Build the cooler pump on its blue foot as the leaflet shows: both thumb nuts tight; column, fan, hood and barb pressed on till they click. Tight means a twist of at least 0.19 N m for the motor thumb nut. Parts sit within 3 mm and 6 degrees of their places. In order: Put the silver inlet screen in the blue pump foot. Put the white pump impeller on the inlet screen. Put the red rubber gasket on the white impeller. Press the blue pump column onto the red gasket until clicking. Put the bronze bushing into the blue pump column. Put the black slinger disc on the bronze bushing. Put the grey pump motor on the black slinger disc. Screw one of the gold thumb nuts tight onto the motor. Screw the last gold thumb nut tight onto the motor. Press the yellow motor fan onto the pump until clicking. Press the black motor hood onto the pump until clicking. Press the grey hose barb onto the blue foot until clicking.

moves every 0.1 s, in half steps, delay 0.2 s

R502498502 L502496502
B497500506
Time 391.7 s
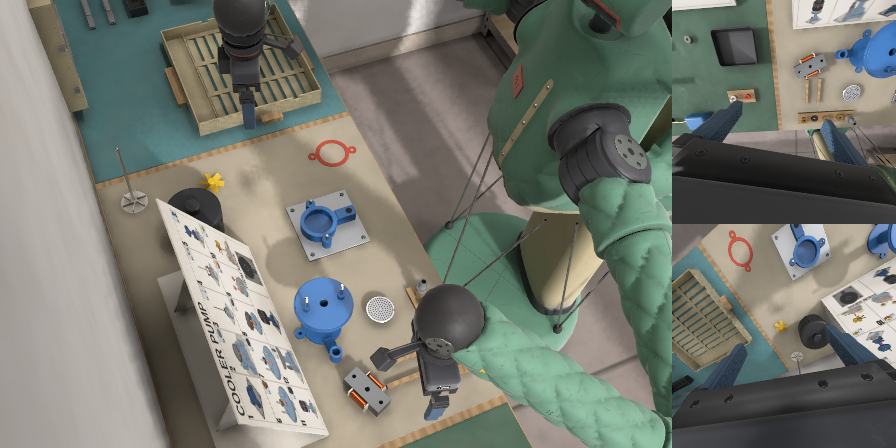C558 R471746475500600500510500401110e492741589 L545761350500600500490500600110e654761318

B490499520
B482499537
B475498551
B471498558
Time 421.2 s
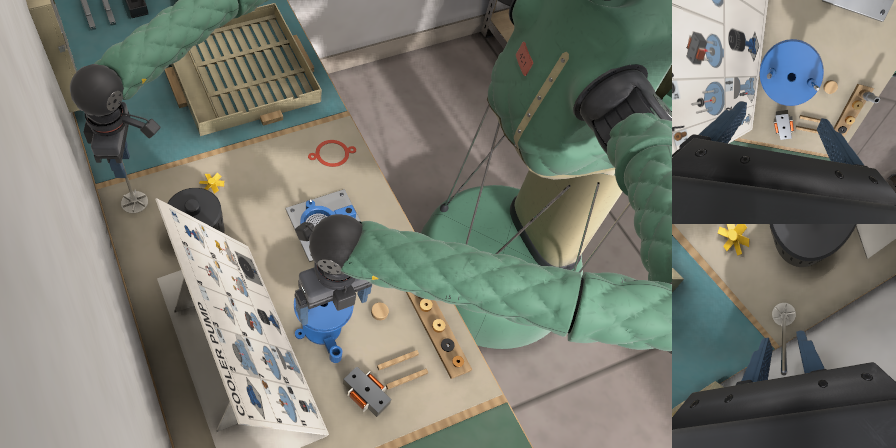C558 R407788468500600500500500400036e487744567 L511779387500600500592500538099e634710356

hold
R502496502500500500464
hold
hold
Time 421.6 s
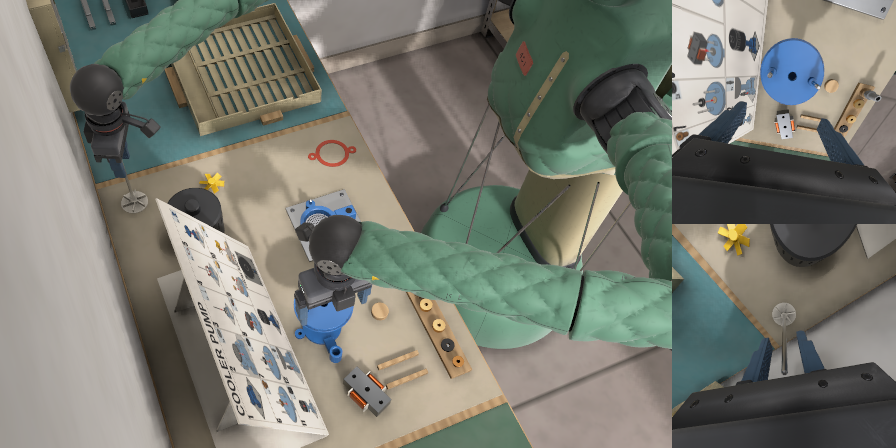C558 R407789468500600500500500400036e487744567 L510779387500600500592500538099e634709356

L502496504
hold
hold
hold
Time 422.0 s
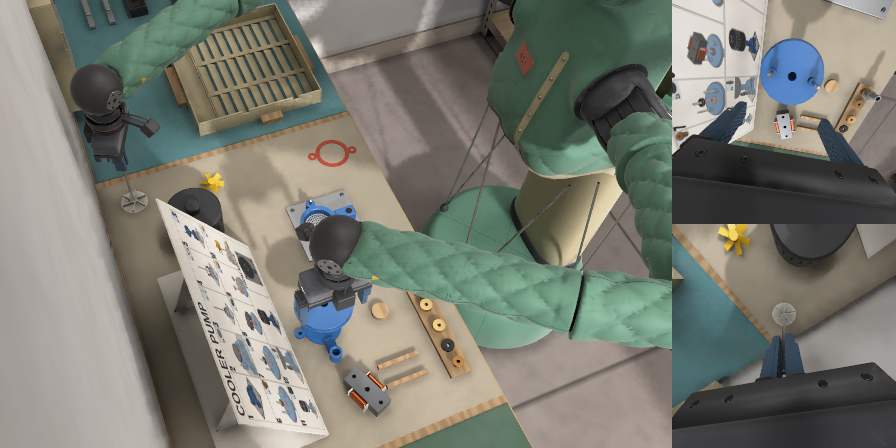C558 R407788468500600500500500400006e487744567 L511779387500600500592500538099e634709356

hold
R502480502
R504462502
R514440498
R528428496
R554418494
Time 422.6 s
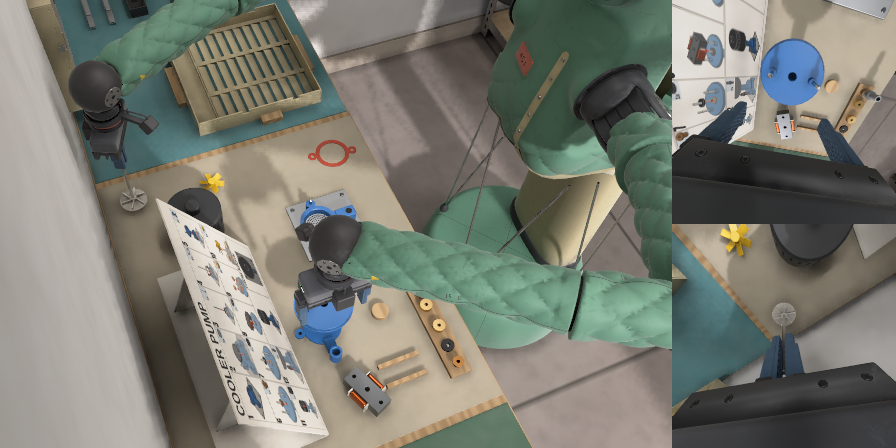C558 R407785467500600500500500400006e488742567 L510779387500600500592500538099e634709356

R578424494
R592432493
R602442491
R608462489
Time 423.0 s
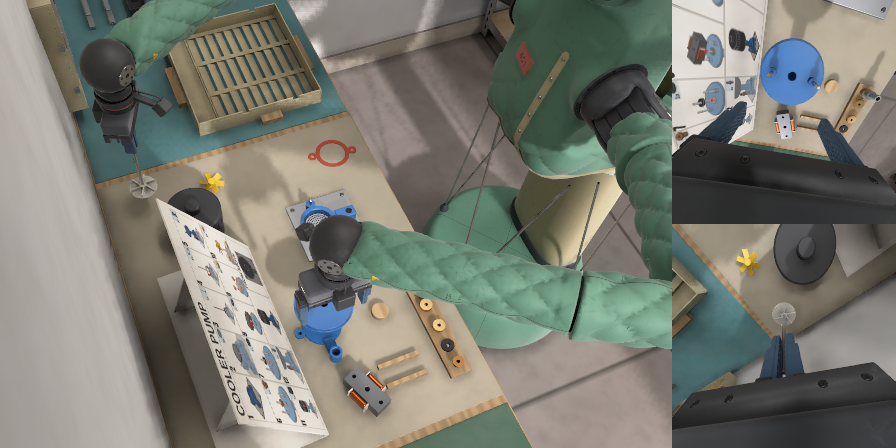C558 R418770466499600500500500400006e488734571 L511779387500600500592500538099e634709356

R610480489
R610492487
R612494485
R612498485
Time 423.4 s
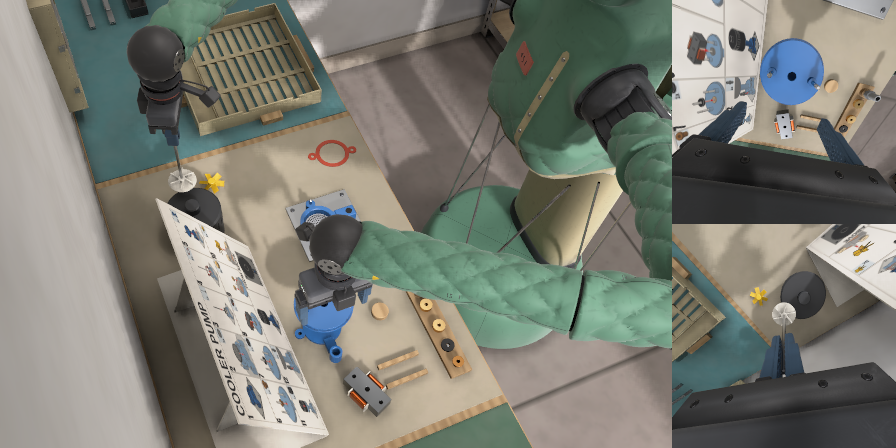C558 R440762463499600500500500400006e488730579 L511779387500600500592500538099e634709356

R616498487e500500494
R616498487e502498492
R614500487e502500486
R612510485
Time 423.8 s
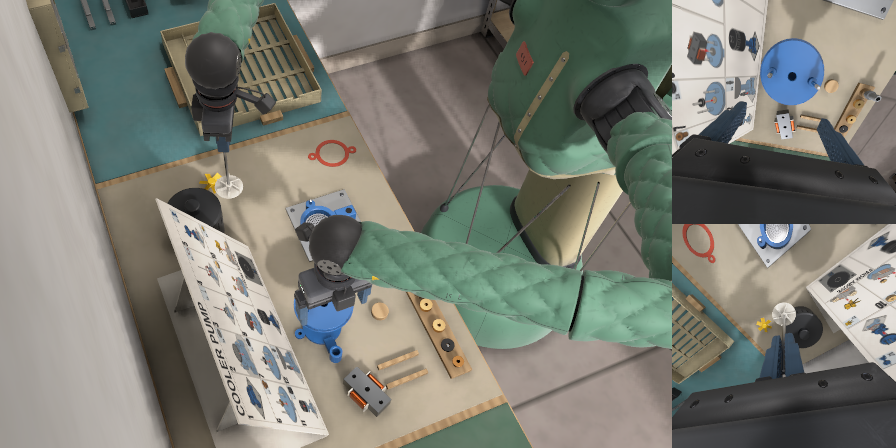C558 R463761460499600500500500400006e488729583 L511779387500600500592500538099e633709356

R612520483
R608536485
R600546489
R582550490
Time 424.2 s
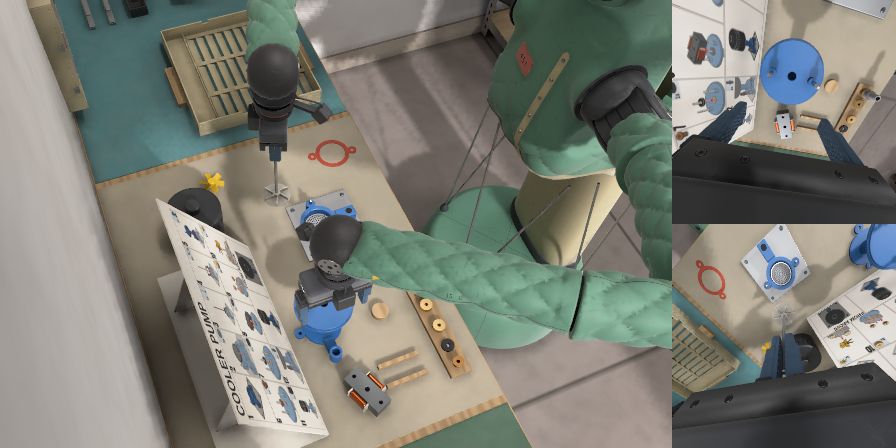C558 R487764456499600500500500400006e488728582 L511779387500600500592500538099e633709356

R558546494
R534542498
R514534500
R502516502
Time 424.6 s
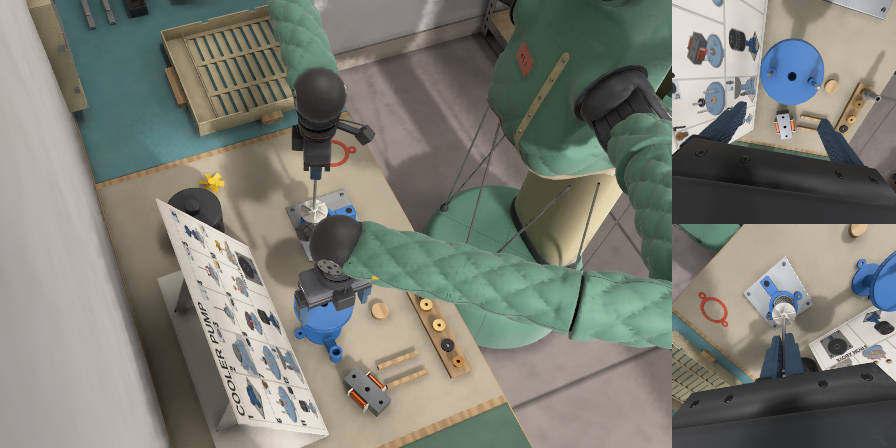C558 R504774454500600500500500400006e488733579 L511779387500600500592500538099e633709356

hold
hold
hold
R502498502
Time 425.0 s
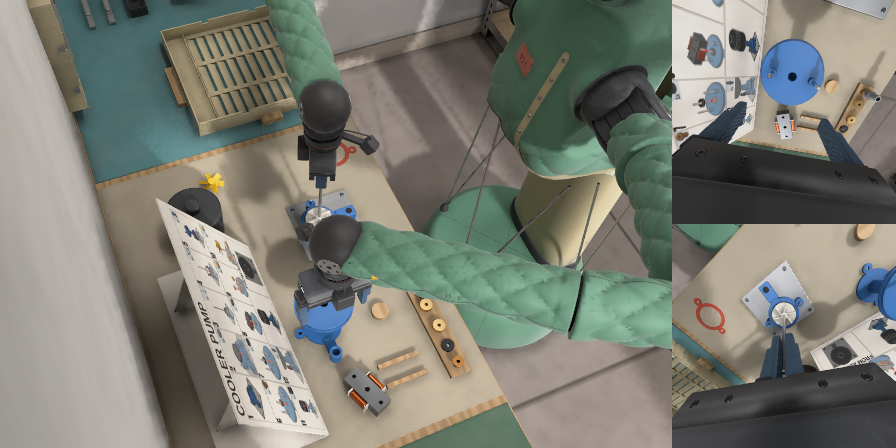C558 R505779454500600500500500400006e487735578 L510779387500600500592500538099e633709356

hold
hold
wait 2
R500498504
R500502504
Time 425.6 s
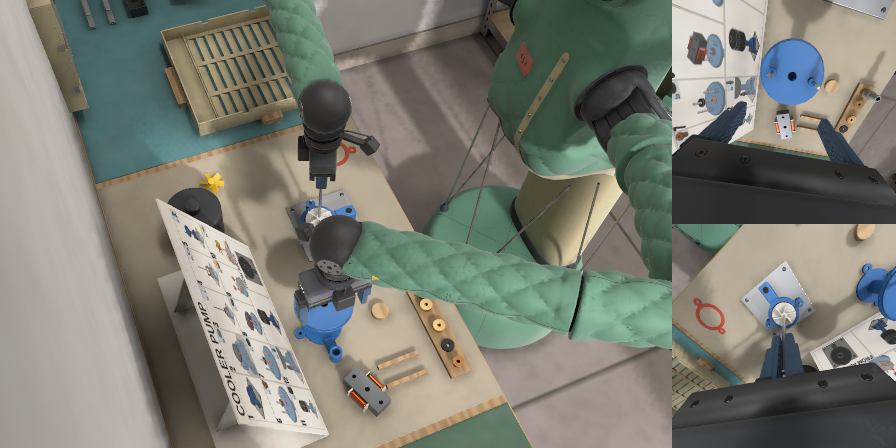C558 R505779454500600500500500400006e487735578 L511779387500600500592500538099e633709356

R498506504
R500508504
R502508504
R504508504
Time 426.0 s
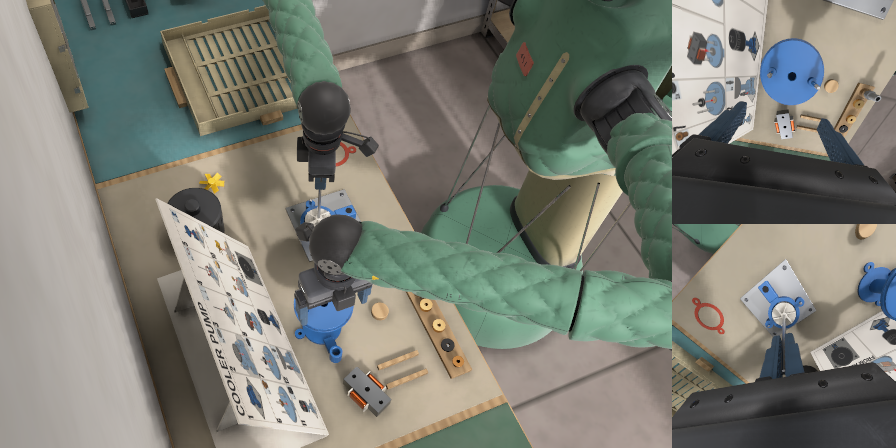C558 R505781454500600500500500400006e487736579 L511779387500600500592500538099e633709356

R502508504
R502508502
R502508502e500506490
R502508502
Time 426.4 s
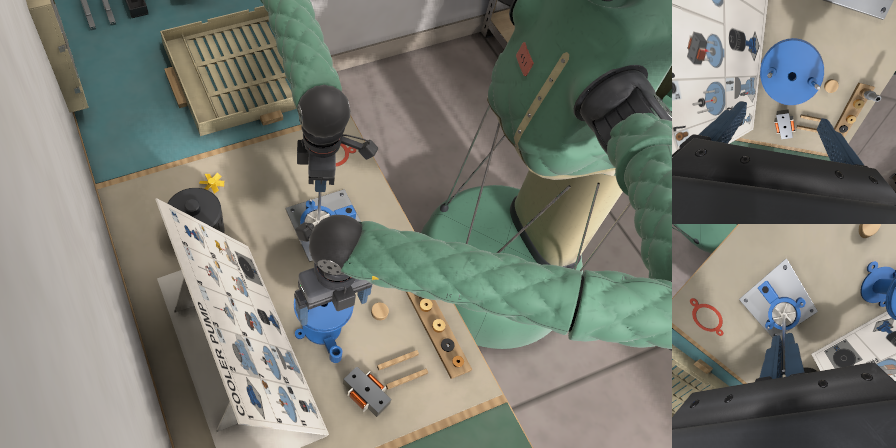C558 R505783454500600500499500400006e487737579 L511779387500600500592500538099e633709356

R502506504
R502496504
hold
hold
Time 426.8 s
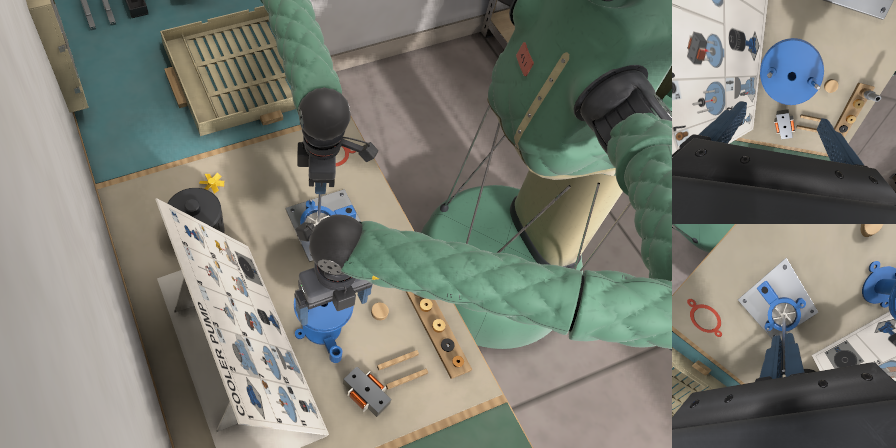C558 R505784454500600499500499400006e487737579 L511779387500600500592500538099e633709356

hold
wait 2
R502498502500500500519
hold
hold
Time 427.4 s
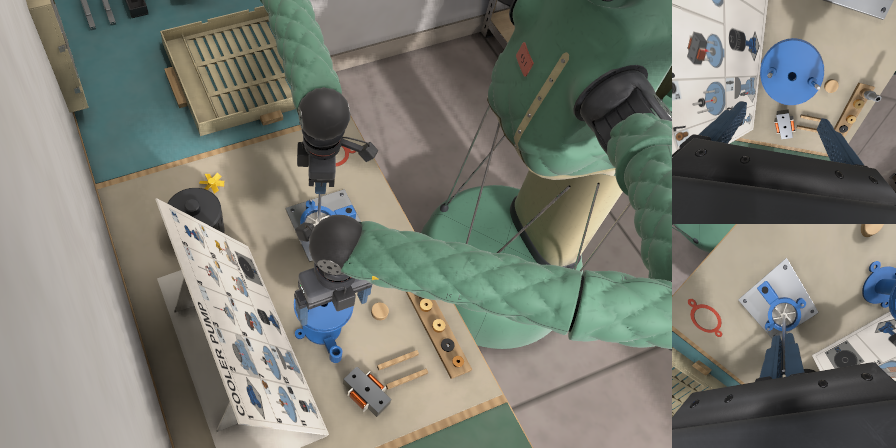C558 R505784454500600500500500400006e487737579 L511779387500600500592500538099e633709356

hold
hold
hold
R500478504
R500458504
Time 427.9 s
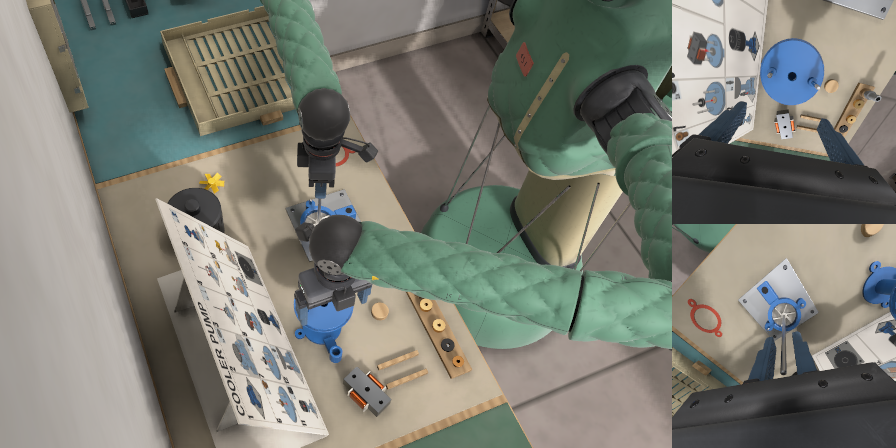C558 R505784454500600500500500400025e487737579 L511779387500600500592500538099e633709356

R502434504
R504422506
R504418516500502504500
R508430530500506508540
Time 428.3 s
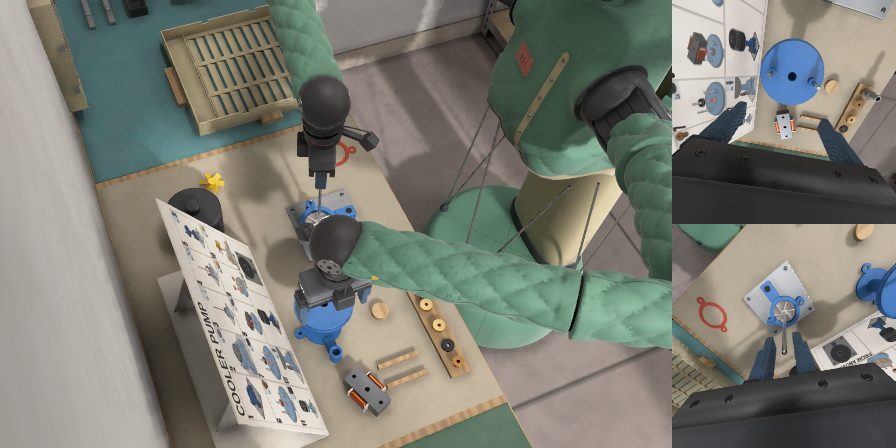C558 R505775454500600500500500400025e487734579 L511779387500600500592500538099e633709356

R518450558500512514540
R528468584502518522540e508458558
R531492598504522528540e510460564
R531516598506524530532e510470556
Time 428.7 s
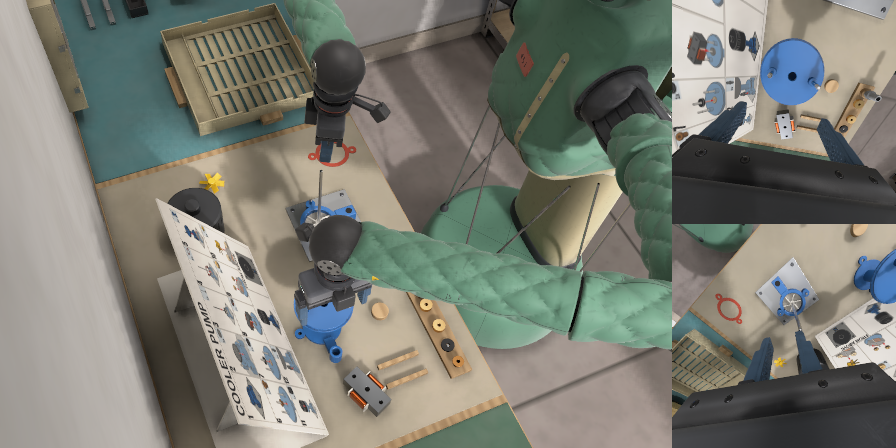C558 R507762463492600500493500400043e489725584 L510779387500600500592500538099e633709356

R524552582508526530500
R516578566508524530500e502498514
R514592554508522526500e508476498
R514596554510522526500e508474486
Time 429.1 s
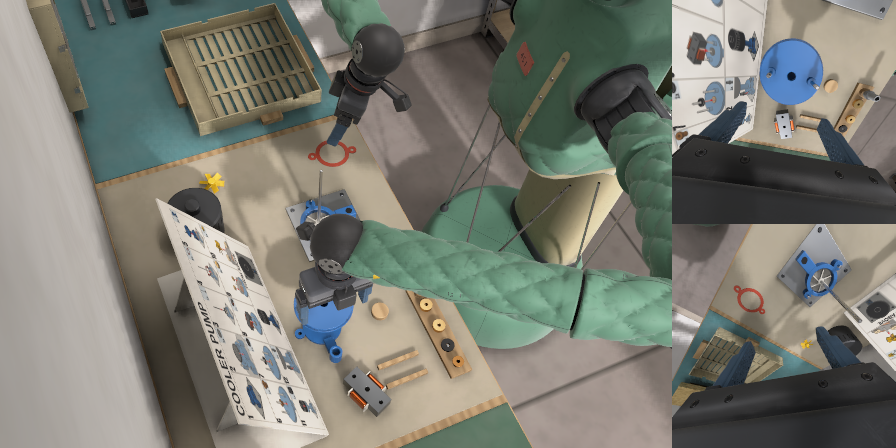C558 R513769481471595507476500403086e491717597 L511778387500600500592500538099e633709356

R516590552510522526500e504490470
R516592550510522524500e508480456
R514588548512520522500e506482446
R514582544512520522500e506484438
